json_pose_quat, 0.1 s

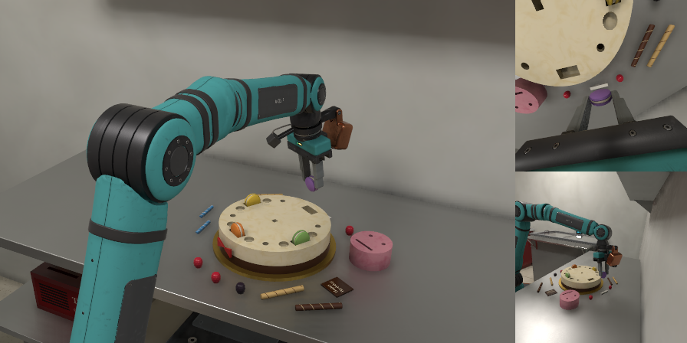R 858 -87 910, 15 -10 -98, 56 83 0, 37. Camera -293 -430 1489, 83 35 -43, 39 -92 1
{"arm": {"position": [0.858, -0.087, 0.910], "rotation": [0.085, 0.293, 0.952, -0.029], "gripper": 0.037}}

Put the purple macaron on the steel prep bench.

{"arm": {"position": [0.898, -0.075, 0.900], "rotation": [0.185, 0.281, 0.940, -0.054], "gripper": 0.031}}
